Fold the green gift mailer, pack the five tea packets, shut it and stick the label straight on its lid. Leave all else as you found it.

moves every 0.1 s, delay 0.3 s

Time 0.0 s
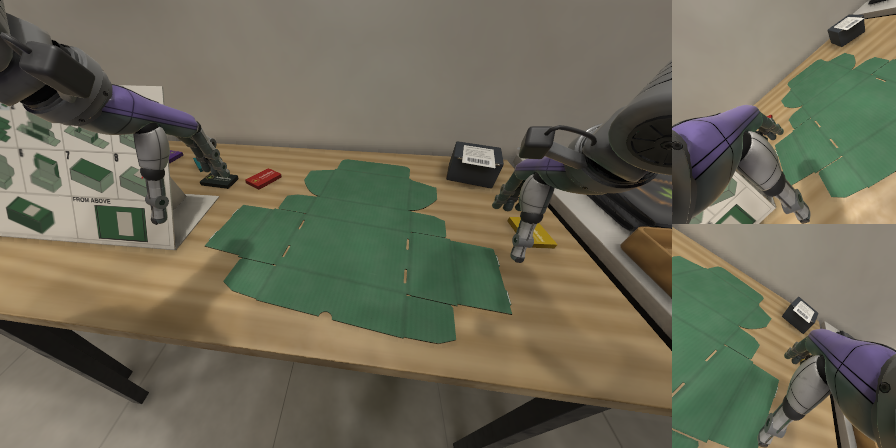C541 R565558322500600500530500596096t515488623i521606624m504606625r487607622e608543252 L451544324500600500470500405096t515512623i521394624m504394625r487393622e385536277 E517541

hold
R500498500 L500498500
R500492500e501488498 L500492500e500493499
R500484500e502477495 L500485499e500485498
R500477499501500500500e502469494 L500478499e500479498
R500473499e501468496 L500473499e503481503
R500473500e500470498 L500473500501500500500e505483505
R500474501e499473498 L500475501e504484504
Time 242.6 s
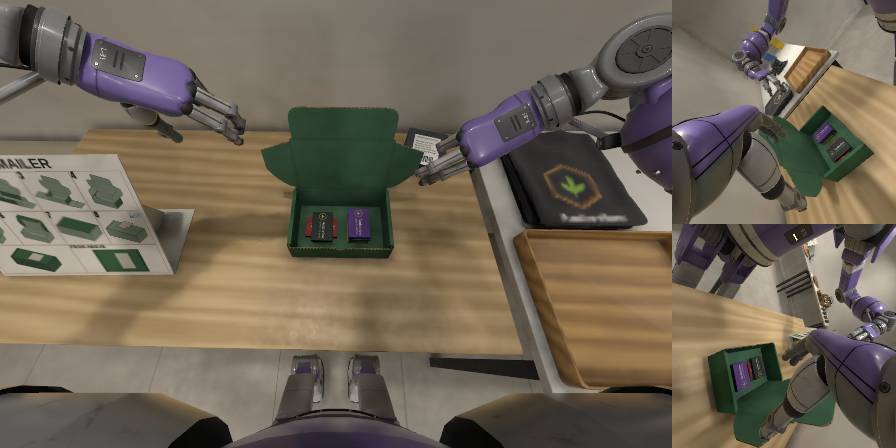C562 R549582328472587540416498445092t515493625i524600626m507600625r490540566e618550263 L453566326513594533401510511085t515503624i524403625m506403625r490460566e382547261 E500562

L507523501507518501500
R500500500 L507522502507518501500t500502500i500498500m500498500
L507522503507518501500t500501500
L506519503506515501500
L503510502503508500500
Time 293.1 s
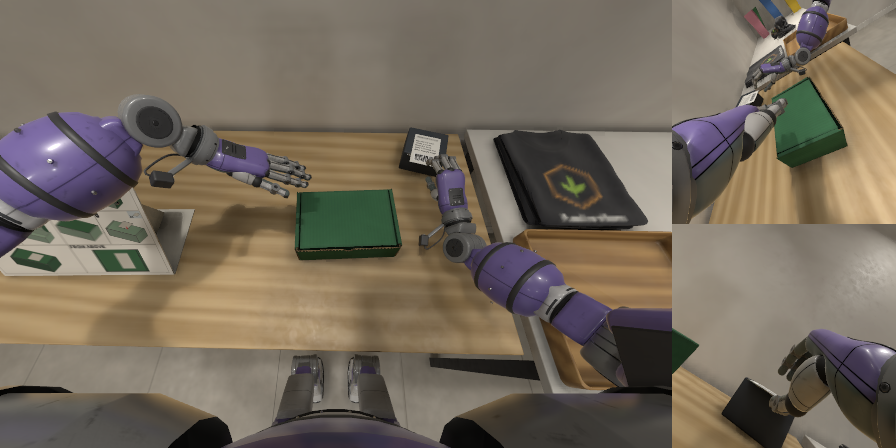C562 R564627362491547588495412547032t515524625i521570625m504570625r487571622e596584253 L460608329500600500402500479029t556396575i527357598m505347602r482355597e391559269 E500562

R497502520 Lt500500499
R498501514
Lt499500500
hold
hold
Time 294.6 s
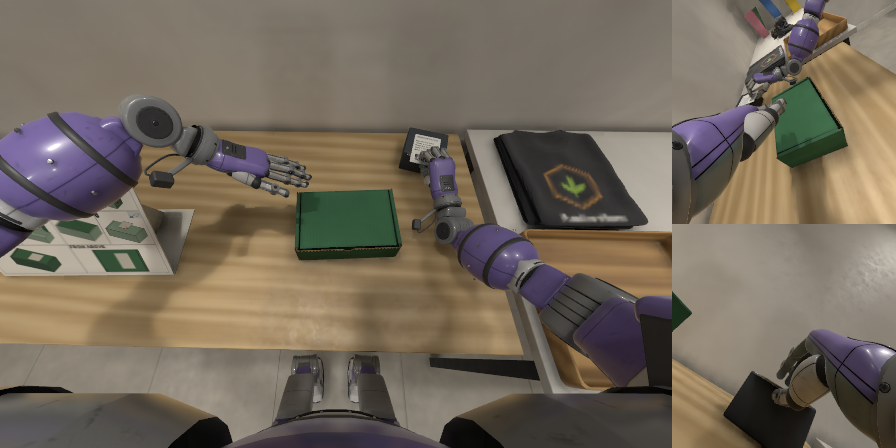C562 R562631373491547588495412547012t515534625i521563625m504560625r487561622e588586264 L460608329500600500402500479030t555396574i526356597m505347602r482355597e391559269 E500562

Rt500506500i500495500m500495500r500494500
Ri500495500m500499500
Rt500501499i500495500m500500499
Rt500506498i500498499m500497499
Rt501514495i499494497m501494498r501497499
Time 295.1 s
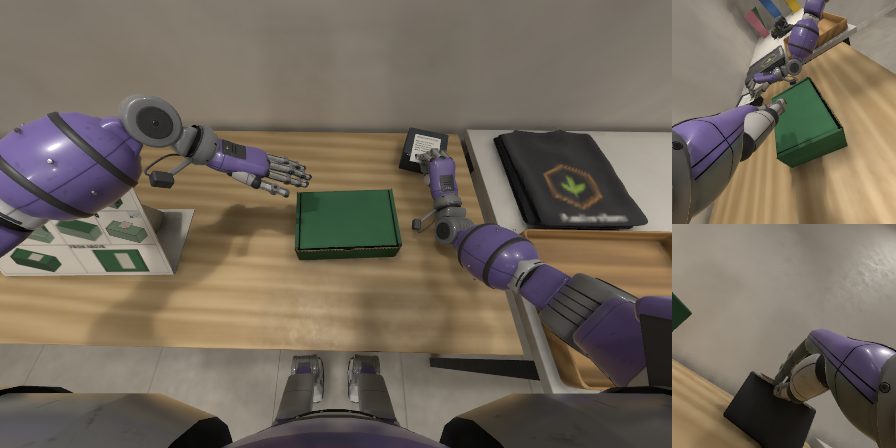C562 R563630373491547588495412547000t515540626i521556626m504555626r487552622e588586264 L460608329500600500402500479030t555396574i526356597m505347602r482355597e391559269 E500562

Rt502522491i499490495m501492497r501496498
Rt502523490i499488495m501492496
Rt502520491m500491496r501495498
Rr501496498
hold
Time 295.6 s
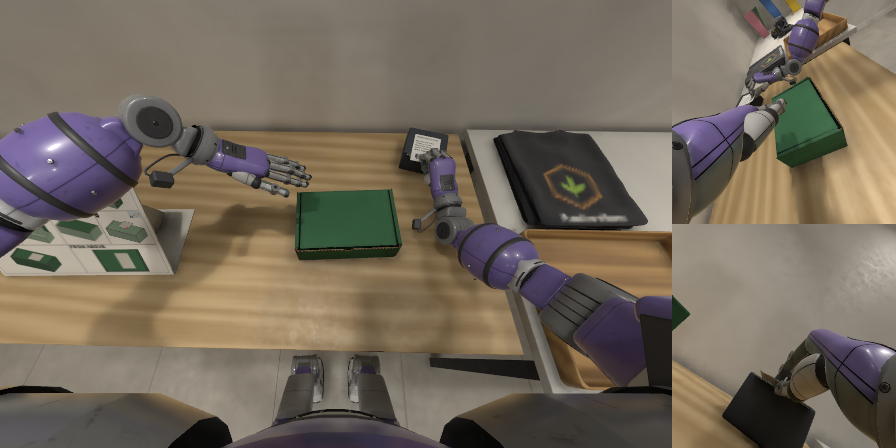C562 R563630374491547588495412547000t516543624i521555625m504554626r487552622e588586264 L460608329500600500402500479030t555396574i526356597m505347602r482355597e391559269 E500562

hold
R500498499
R500495498
R500492496
R501490495
R501485494i499487495r500499500
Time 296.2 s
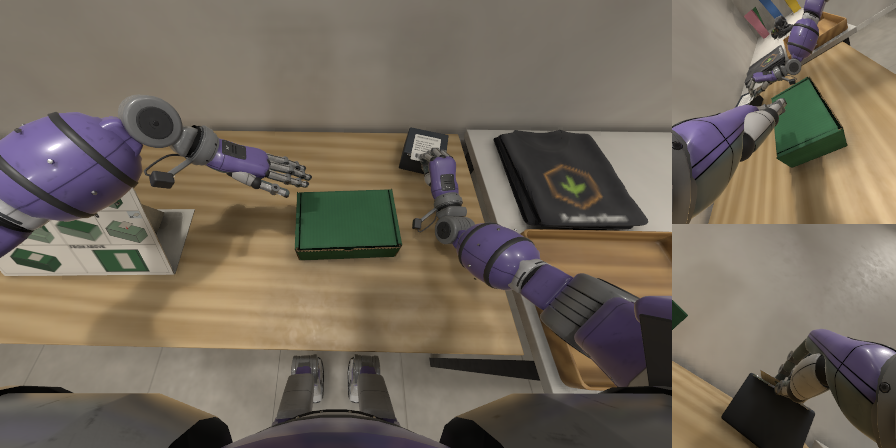C562 R563629373491547588495412547000t515543624i521555625m504553626r488551621e588586264 L460608329500600500402500479030t555396574i526356596m505347602r482355597e391559269 E500562

R500481495
R501479494
R501477493
R501470490
R502462487
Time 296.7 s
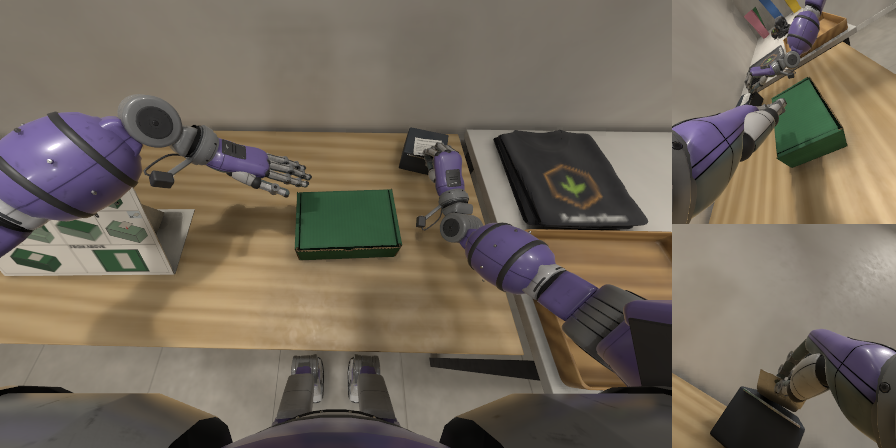C562 R563622371491548588495412547000t516544624i522555625m504553626r488549621e593584260 L460608329500600500402500479030t555396574i526356596m505347602r482355597e391559269 E500562

R502459484
R501461485t501518492i498487494r500499500
R500476491
hold
hold
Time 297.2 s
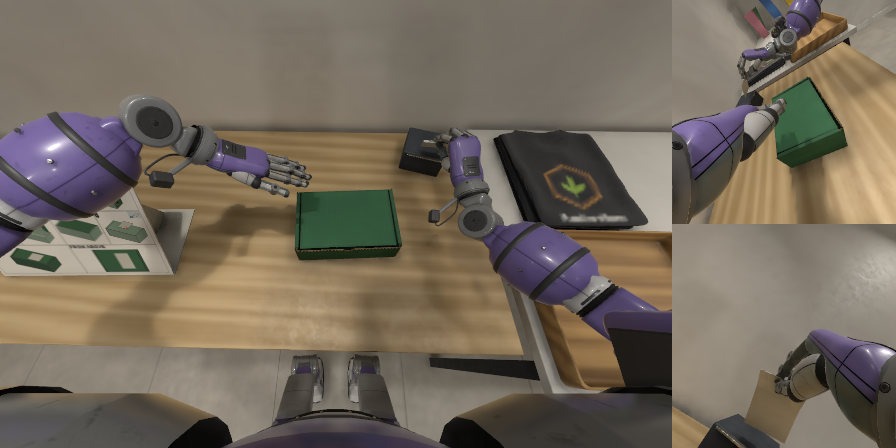C562 R564605365491548588495412547000t516544624i522555625m504553626r488549621e603579251 L460608329500600500402500479030t555396574i526356596m505347602r482355597e391559269 E500562

hold
R485498491498498501500 L501513499
R471497481497495501500 L501526498
R464497476496494502500 L500534497500499500500
R466497477495494502500 L499530497
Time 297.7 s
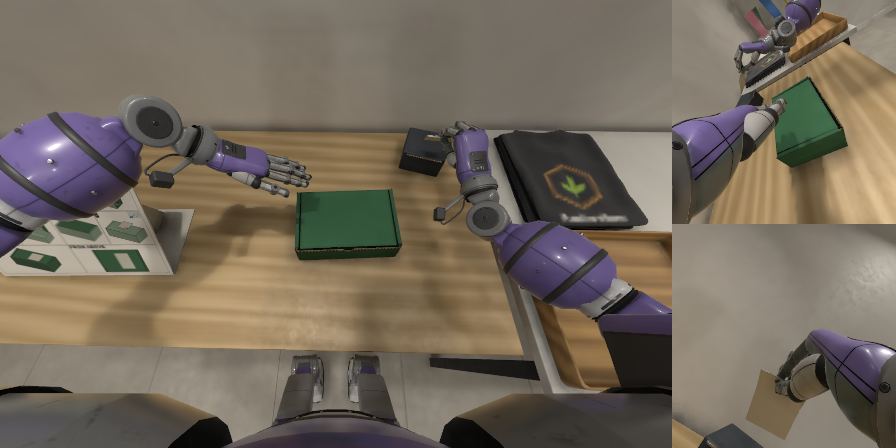C562 R563600363491548588495412547000t516544624i521554625m504553626r488548621e605577248 L460608329500600500402500479030t555396574i526356596m505347602r482355597e391559269 E500562

R464496477495494502500e501499495 L500520498
R464496476496493501500t501517493m501492496r500499500e501499497 L501508499
R465497476496493501500e499502497
R465501476495494502500e497505497
R464503476495494502500
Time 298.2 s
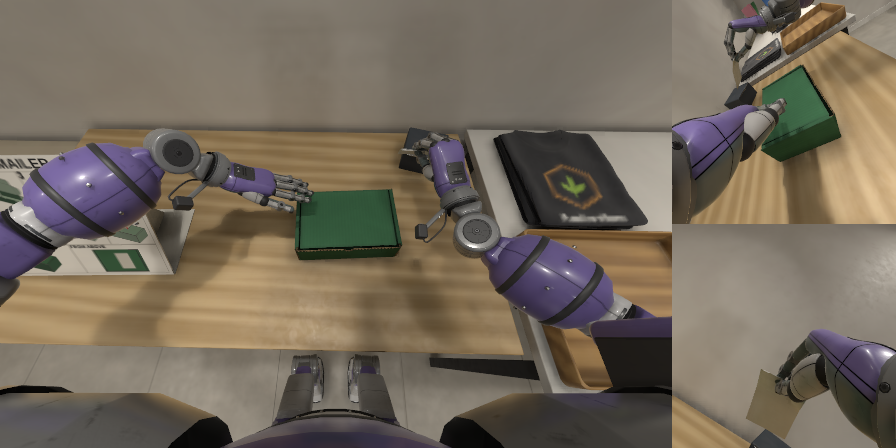C562 R543599350480554581492416554000t516544624i521554625m504553626r488548621e605578244 L461622329500600500403500478030t555396574i526356596m505347602r482355597e393564267 E500562

R465505477496494502500
R466507476496493501500
R465507475495493501500
R466506477495494502500
R469506480496494502500e490508501
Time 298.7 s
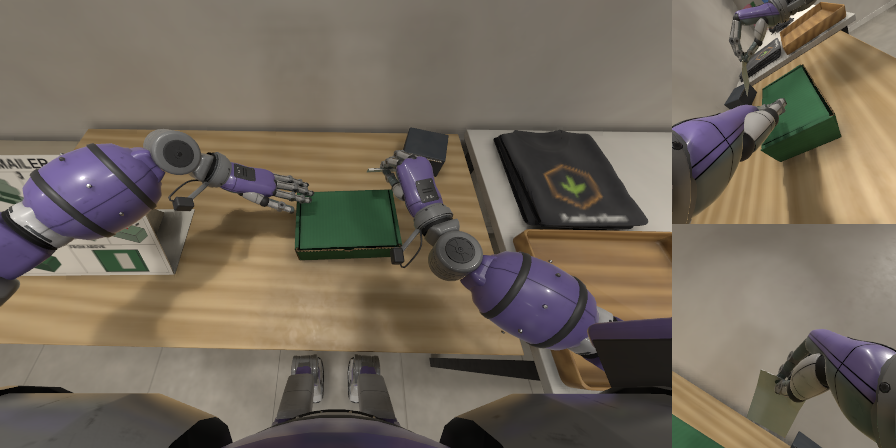C562 R524601336470560574488421560000t516544624i521554625m504553626r488547621e602582242 L461621328500600500402500478030t555396574i526356596m505347602r482355597e393564267 E500562

R479504487
R493502495
L500500500
hold
hold
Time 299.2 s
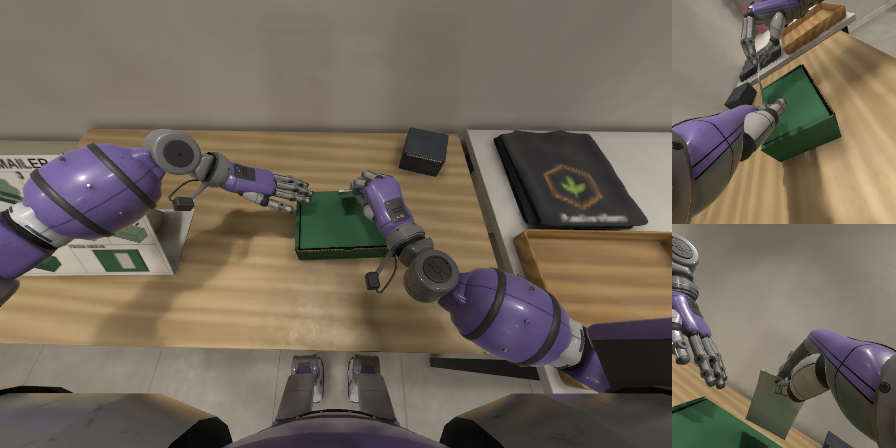C562 R511603328463563568484423562000t516544624i521554625m504553626r488547621e598585242 L461621328500600500402500478030t555396574i526356596m505347602r482355597e393564267 E500562

hold
R500503500501501501500 L504503500
R501507499503502502500 L508505501
R502509498505503503500 L511507501
R503509498505503503500 L511506501
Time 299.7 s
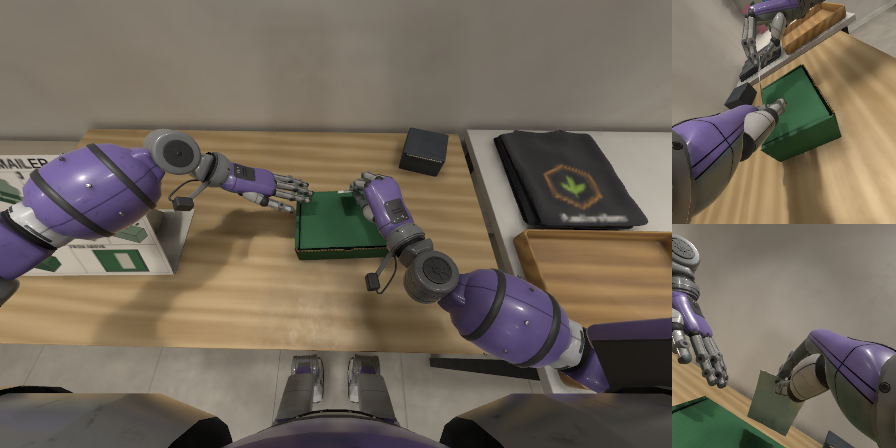C562 R512603328463563568485423562000t516544624i521554625m504553626r488547621e598585242 L461621328500600500403500478030t555396574i526356596m505347602r482355597e393564267 E500562

R502508498 L511506501
R501508499 L509505501
R500508499 L506503501
R500508499499500500500
R500511497496500500500
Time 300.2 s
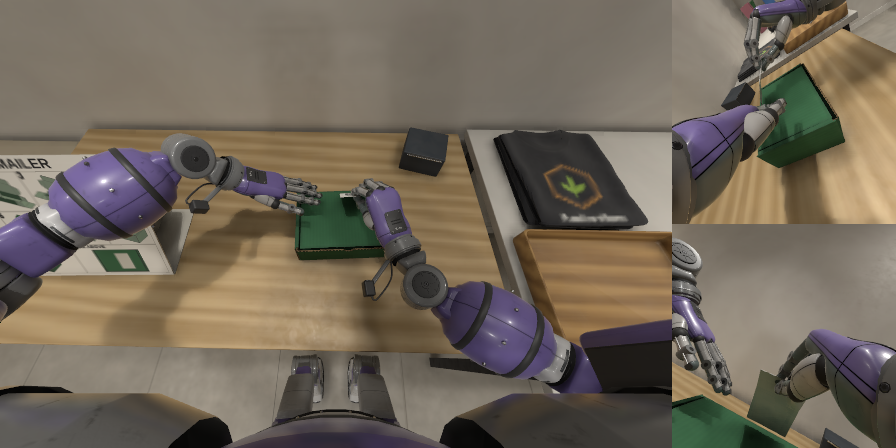C562 R513607327463557573490419558000t516544624i521554625m504553626r488547621e595588237 L466625329500600500402500478030t555396574i526356596m505347602r482355597e396567269 E500562

R500514495493500499500
R500515493492500499500
R500515493492500499500t501516493i499487494m501492495r500499500
R500515493492500500500
R501515493491500500500
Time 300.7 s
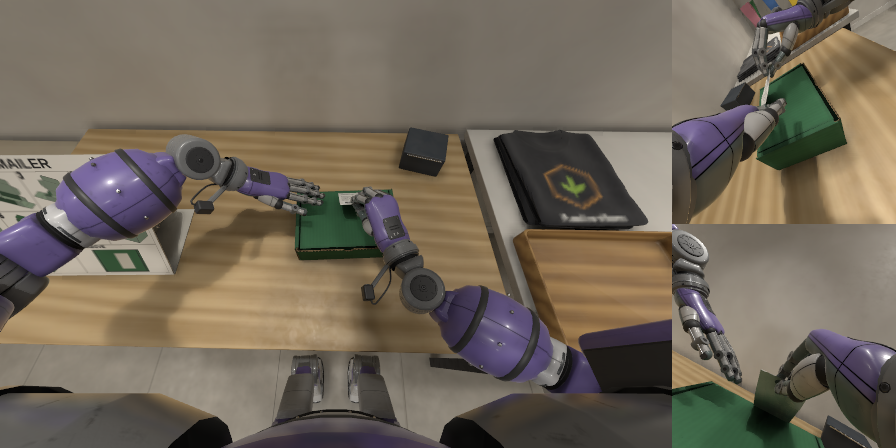C562 R513613326464562569490423563000t516544624i521554625m504553626r488547621e594588236 L467625329500600500403500478030t555396574i526356596m505347602r482355597e397568269 E500562

R501515492491500499500
R501513493492500499500
R500509495495500500500
hold
hold
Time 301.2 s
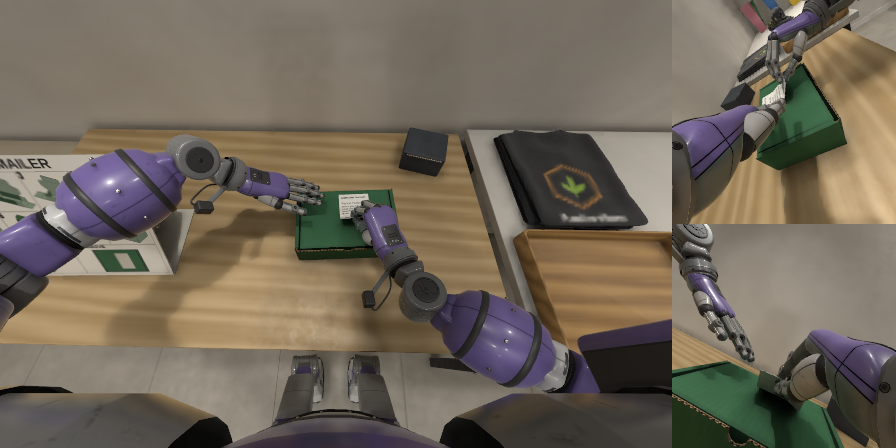C562 R513621321464572559489434574000t516543624i521554625m504553625r488546621e595588235 L467625329500600500402500478030t555396574i526356596m505347602r482355597e397568269 E500562

hold
hold
L512501501
L525503502
L532503502
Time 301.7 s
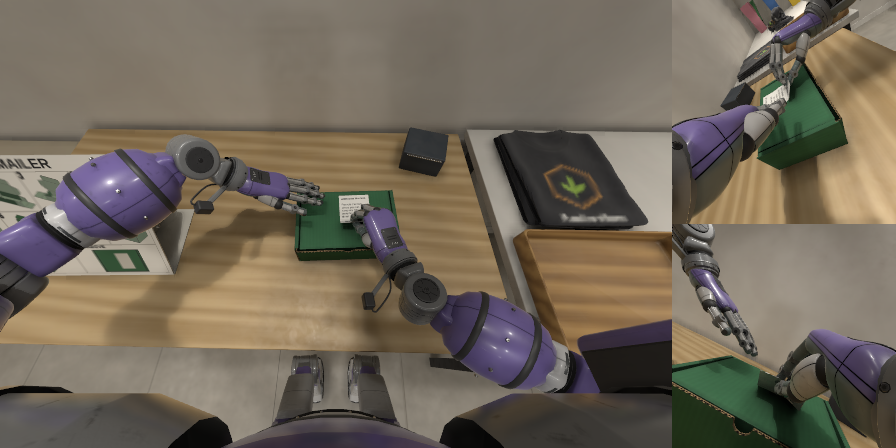C562 R513623321464574557489436576000t516543624i521554625m504553625r488546621e595588235 L467625329500600500402500478030t555396574i526356596m505347602r482355597e397568269 E500562

L533503501
L534502501
L532504501
L520511501
L507520500
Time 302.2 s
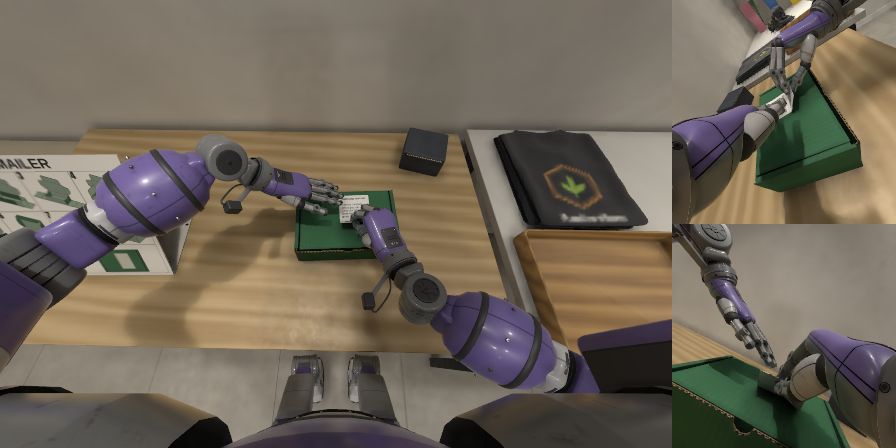C562 R513623320464574557489436576000t516543624i521554625m504553625r488546621e595588235 L482627330500600500403500478030t555396574i526356596m505347602r482355597e406573275 E500562

L500521499
L499516499
L500514500
L500515500
Li500501501m499503504
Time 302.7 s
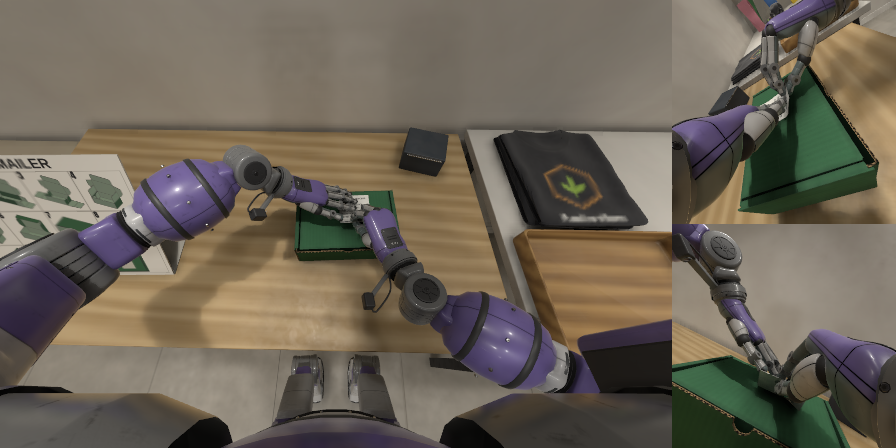C562 R513623321464574557489436576000t516543624i521554625m505552625r488546621e595588235 L487634330500600500402500478031t555396574i526356596m505346600r482355597e411577276 E500562

L499510499
Lm498507508r499503503
Li501503502m498506507r499503504
Rt500512496i499490496m500494498 Lm498506508r499504504
R500498502t500504499i500497499m500498499 Li501503502m498505507r499504504
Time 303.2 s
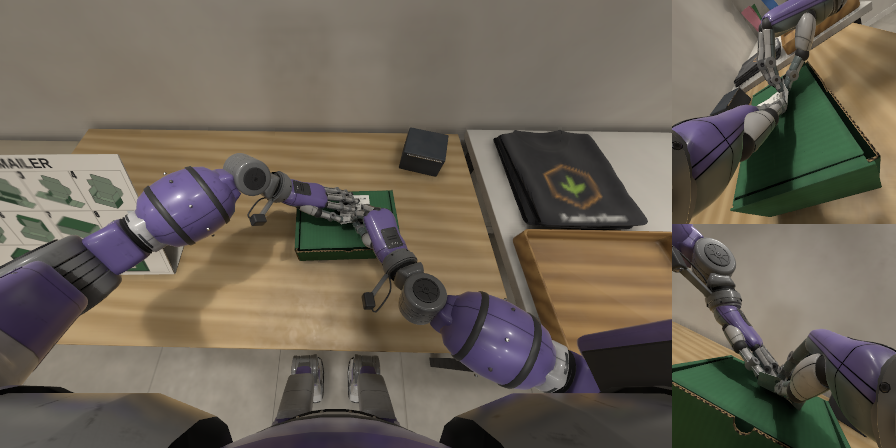C562 R513623321464574557489436576000t516543624i521554625m505552625r488546621e595588235 L488636331505600502403505478033t555396574i526355595m505342596r483353595e411578275 E500562

R500497504t500499500i500501500m500501500r500501500 Li501502501m498506508r500504504
R500496505t500499500r500502500 Li501503502m498509511
R500496505t500499500i500502500m500503500r500503500 Li501502500m498510511r500504505
R500497499t500498499i500503500m500503500r500503500 Li501502501m498510511
R501499493t500494499i500506500m500506500r500508500 Li502500498m498511511
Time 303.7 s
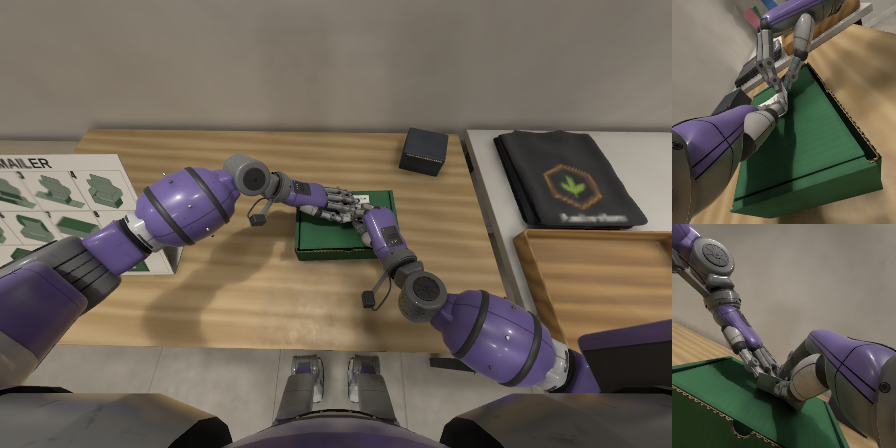C562 R513622322464574557489436576000t515541624i521555625m504553625r488547621e595588236 L488636331506600502403506478032t555396574i526356596m505343598r482354596e411578274 E500562

R501500489t500488499i500509500m500509500r500516501e504497495 Li501501499m498511512
R501499489t500487499i500506500r500514501 Li501502501m498511512
R500499487t500489499 Lm497511512
R500500484t502492500 Li500501502m496512513r499504504
R501500480t500499501 Li500499501m496513514
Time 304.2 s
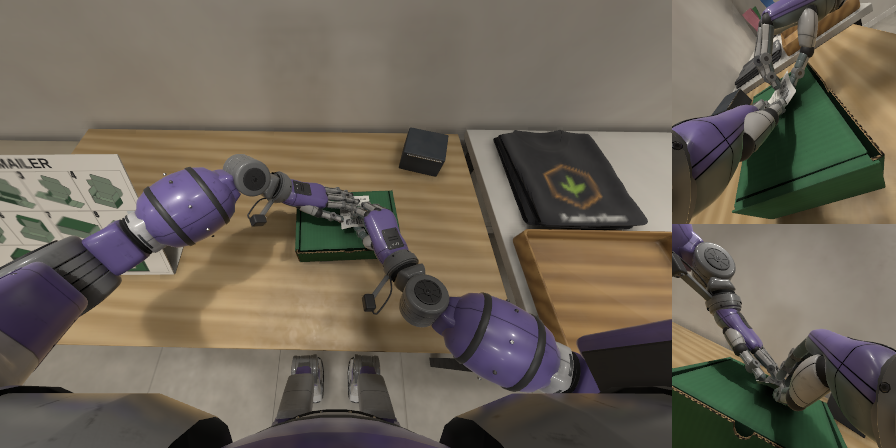C562 R513622319464574557489436576013t514533624i521562625m504561625r488559621e596587235 L488636331506600503403506478032t555396574i527355593m506344598r483355597e411578274 E500562

R501501475t500503501 Lm496514514r499504505
R502500472t500505501 Li499500502m496515515
R502500473e507492486 Lm496515515
R501500483e505494492 Lm496515515r500503504
Lm496515515r500503503
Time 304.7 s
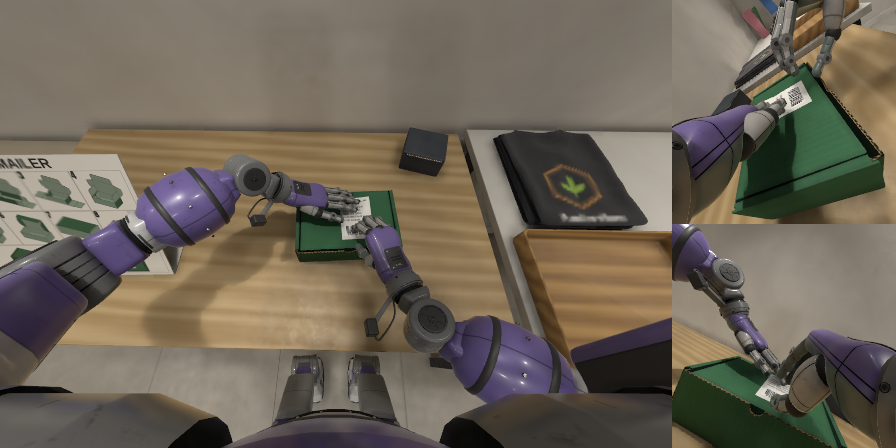C562 R513621309464574557489436576022t515527624i521564625m504564625r488564622e598585228 L488636331505600503403506478032t555396574i527355595m505344598r482355597e411578275 E500562

R500500501 Li500503503m496516516
hold
R503499502t500497500i500503500m500503500r499503500 L496507499m496517516r500502502
R519492504500500499500 L497495496497500507500i500499498
R536485507499500498500i500503500m500503500r500503500 L500482492497501507500m496516516r501501501e495490509
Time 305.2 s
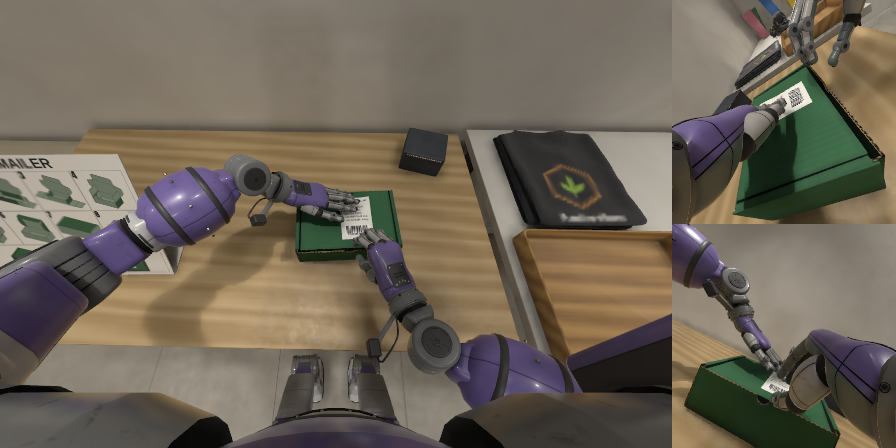C562 R514621303464574557489436576020t515529624i521564625m504564625r488564622e599583224 L488636331506600503403506479030t555396574i527357598m505345600r482356599e411578275 E500562

R544482509499500497500t500496500i500504500m500504500r500504500 L505482483497502505500m499514513r501500499
R544483510500500497500t500497500 L509489477498502504500i500499500r500496495
R543486514500500497500t500494500i500506500m500506500r500506500 L508502480m502494495
R542490519500500497500t500498500i500502500m500502500r500502500 L504511491m503487488
R541493522500500497500t500493500i500507500m500507500r500507500e520463516 L501517497i500500499m503487488r500496495
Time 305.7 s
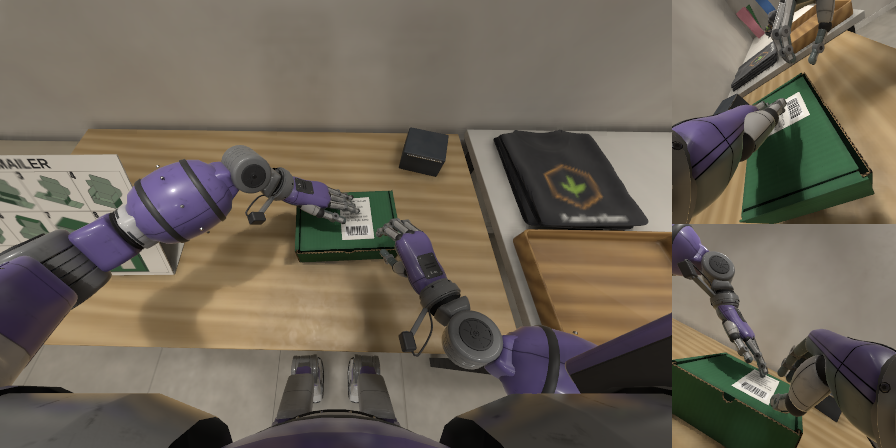C562 R530614306467575557487437576029t515525624i521569625m504569625r487570622e613569227 L490629324501600501402501481022t555396574i527356596m501362616r483361604e409576275 E500562

R542493523500500497500t500498500i500502500m500502500r500502500 L500515498i500499498m503492491
R543492524499500497500t500493500i500507500m500507500r500507500 L500500496499501500500m502497496
R543493524t500498500i500502500m500502500r500502500 L500485492499502501500i500499498m502499499r500497496
R543492523500501497500t500493500i500507500m500507500r500507500 L501480484500504501500i500499498m501500500r500497496
R540493520500501497500t500493500i500507500m500507500r500507500 L501487478500504501500i500498497m500501501
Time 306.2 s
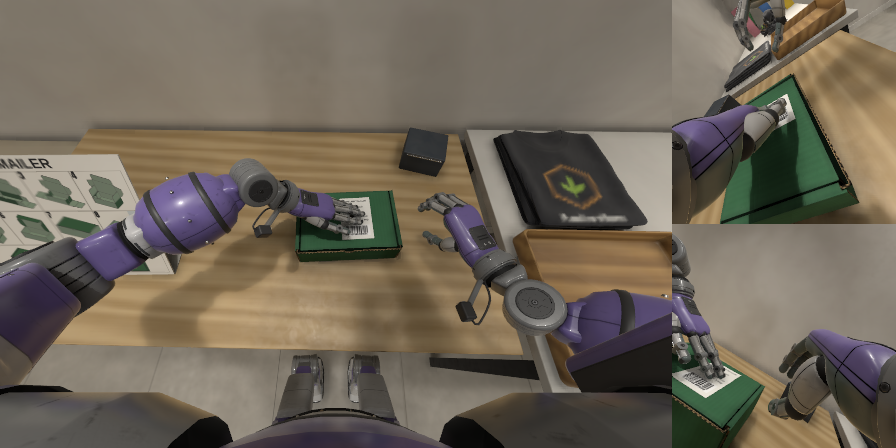C562 R553610317470577556483438577042t515519624i521575625m504575625r487576622e623549234 L491634321501600501402501481030t555396574i526357598m504346601r482358601e409577273 E500562

R526495513t500493500 L500502481i500498497
L499515492m499501501
R501501500 L498522497499501500500
L499521499
L499513499
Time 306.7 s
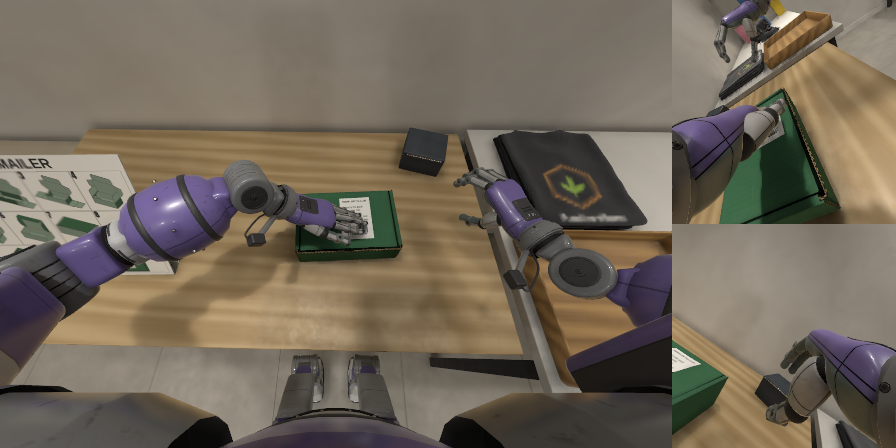C562 R568607325473579556482439577059t515510624i521584625m504584625r487585622e626538238 L491631314500600501401500486028t555396574i526359600m505347602r483358601e406577271 E500562

hold
Li501498497
Li501498497r500499498
Li501498496m500503504r500498497
Li501498496
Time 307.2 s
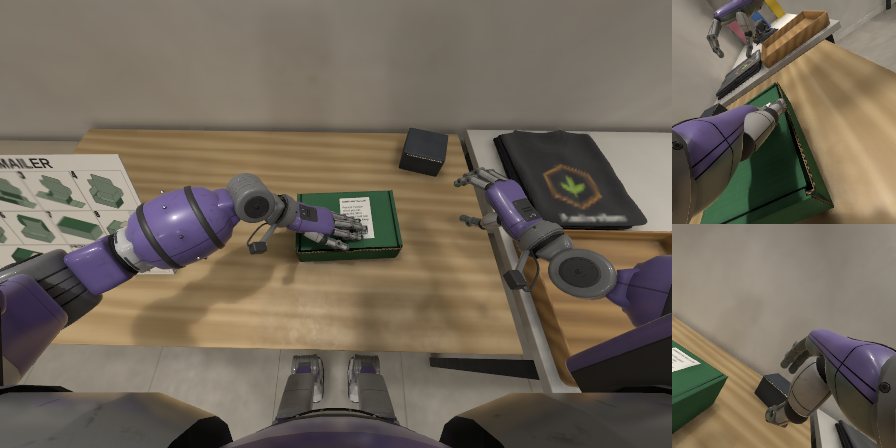C562 R568607325473579556482439577060t515509624i521584625m504584625r487585622e626538238 L491635314503600501401503486030t555396574i526358599m504345599r482356599e407578270 E500562

L499502500i502498496m500504505
L500488499i502498495m500505506r500499497
L498472499r500498496
L484462502i500499497r500497495
L467462505i499500500m500499498r499500500
L458466508500499501500i499502504m500498497r500501502
L456468510500498500500i499501503r500502503
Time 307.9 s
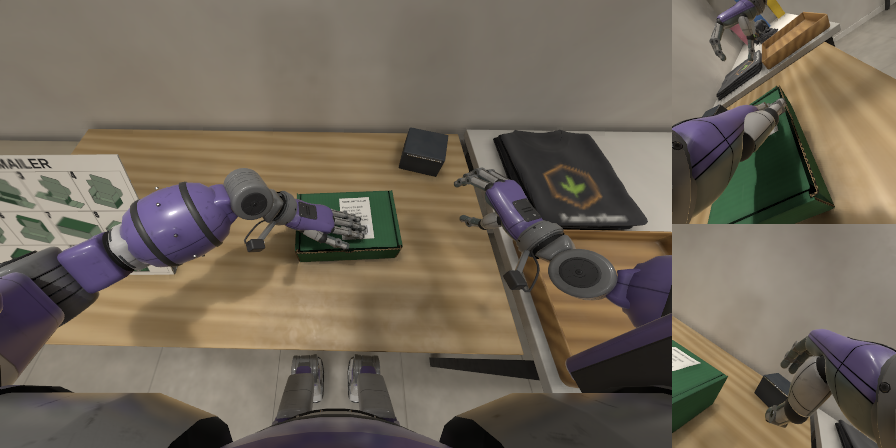C562 R568607325473579556482439577060t515509624i521584625m504584625r487585622e626538238 L491630313501600500401501486029t555396574i528357596m504349604r482355597e405576270 E500562

L455471511499498500500i500500501
L454473513499498500500
L454474514499497500500
L456476512
L472485507500498501500
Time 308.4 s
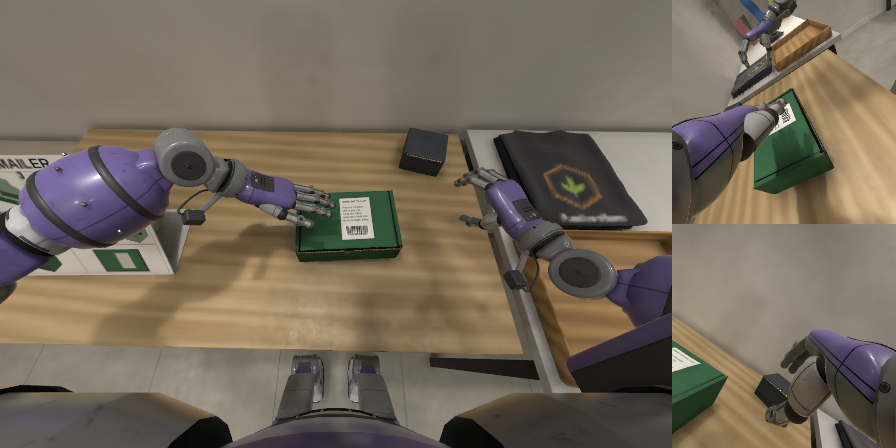C562 R568607325473578556482439577060t515509624i521584625m504584625r487585622e626538238 L471612317500600501401500484029t555396574i527357597m504347602r482355597e392562267 E500562

L490495503500499501500
hold
hold
hold
hold
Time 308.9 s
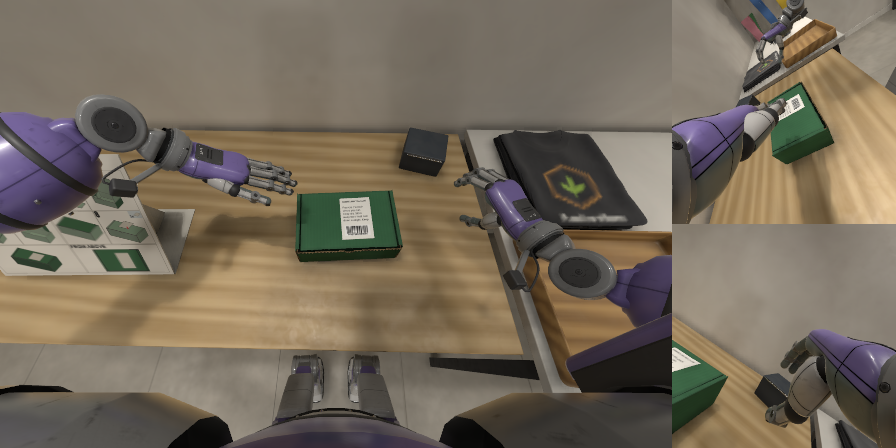C562 R568607325473578556482439577060t515509624i521584625m504584625r487585622e626538238 L454603322500600501402500481029t555396574i527356597m504347602r482355597e385553262 E500562

hold
L500500500
hold
hold
hold
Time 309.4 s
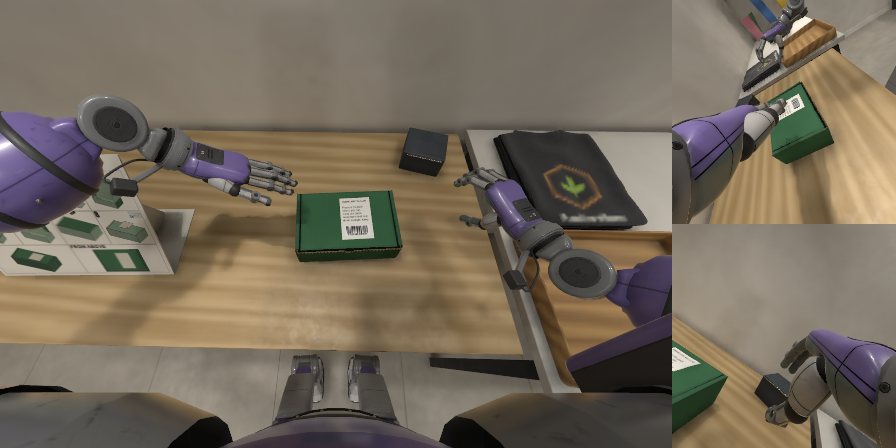C562 R568607325473579556482439577060t515509624i521584625m504584625r487585622e626538238 L454603322500600500402500481029t555396574i527356597m504347602r482355597e385553262 E500562

hold
hold
hold
hold
hold
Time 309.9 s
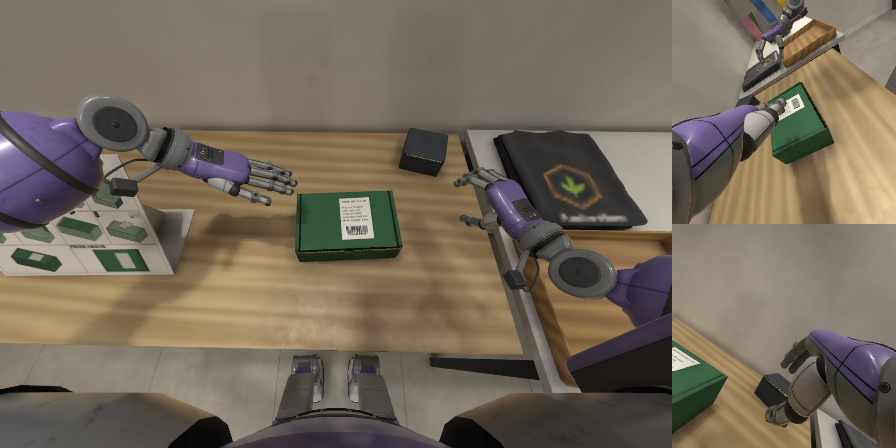C562 R568607325473579556482439577060t515509624i521584625m504584625r487585622e626538238 L454603322500600500402500481029t555396574i527356597m504347602r482355597e385553262 E500562

done
